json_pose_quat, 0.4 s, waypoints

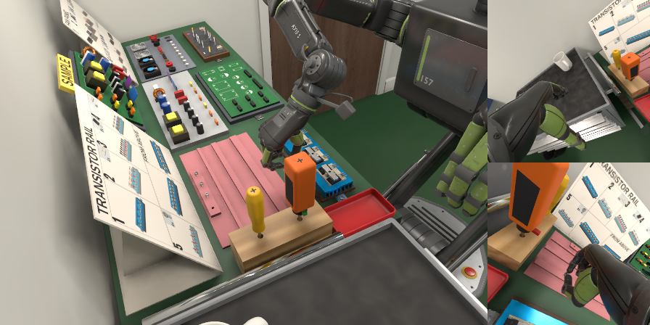R 511 -55 887, 1 0 -100, 99 -10 1, 0, tips 17 35 106, 19 54 108, 7 44 67, -9 41 59, -21 40 54. L 458 289 1124, 0 0 -100, -100 0 0, 96, tips 15 12 123, 21 -106 124, 4 -106 125, -13 -107 122, -28 -104 102. Base. Camera 814 425 1431, -30 -67 -68, -87 49 -10
{"right": {"position": [0.511, -0.055, 0.887], "rotation": [0.003, 0.741, 0.671, 0.004], "gripper": 0.000, "thumb": [0.017, 0.035, 0.106], "index": [0.019, 0.054, 0.108], "middle": [0.007, 0.044, 0.067], "ring": [-0.009, 0.041, 0.059], "little": [-0.021, 0.040, 0.054]}, "left": {"position": [0.458, 0.289, 1.124], "rotation": [0.002, 0.707, -0.707, 0.000], "gripper": 0.096, "thumb": [0.015, 0.012, 0.123], "index": [0.021, -0.106, 0.124], "middle": [0.004, -0.106, 0.125], "ring": [-0.013, -0.107, 0.122], "little": [-0.028, -0.104, 0.102]}, "base": [0.000, 0.000, 0.000]}

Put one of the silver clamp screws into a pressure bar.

{"right": {"position": [0.427, -0.030, 0.875], "rotation": [0.001, 0.741, 0.671, 0.001], "thumb": [0.017, 0.038, 0.105], "index": [0.019, 0.051, 0.106], "ring": [-0.010, 0.041, 0.059]}, "left": {"rotation": [0.001, 0.707, -0.707, 0.000]}}
